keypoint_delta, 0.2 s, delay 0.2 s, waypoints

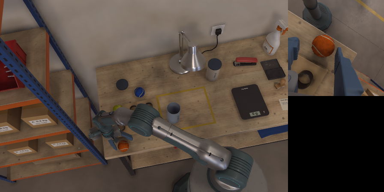R -291 1482 443, 15 94 -31, -90 0 -43, 90. Camera 1531, -8 89 46, 100 9 0

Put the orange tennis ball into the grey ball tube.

R504516497499501497498500499
